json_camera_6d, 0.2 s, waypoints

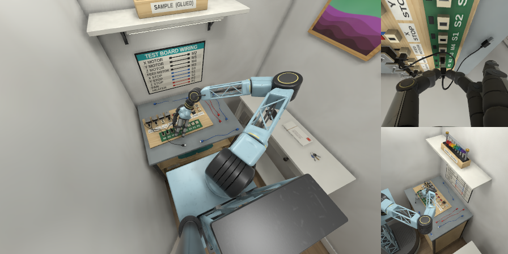R -113 -17 945, -53 66 53, 40 75 -54, 10, tips 0 -20 175, 30 101 174, 0 13 178, -30 94 177. Base. Camera 900, 0 -54 -84
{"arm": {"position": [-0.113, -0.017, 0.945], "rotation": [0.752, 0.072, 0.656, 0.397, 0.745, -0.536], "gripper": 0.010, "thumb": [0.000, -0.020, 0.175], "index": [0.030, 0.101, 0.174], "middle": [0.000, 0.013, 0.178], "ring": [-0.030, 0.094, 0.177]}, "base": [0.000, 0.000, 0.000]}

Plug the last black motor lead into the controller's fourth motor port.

{"arm": {"position": [-0.112, -0.016, 0.950], "rotation": [0.746, 0.076, 0.661, 0.397, 0.747, -0.533], "gripper": 0.000, "thumb": [0.000, -0.014, 0.173], "index": [0.030, 0.107, 0.171], "middle": [0.000, 0.003, 0.173], "ring": [-0.030, 0.094, 0.176]}, "base": [0.000, 0.000, 0.000]}
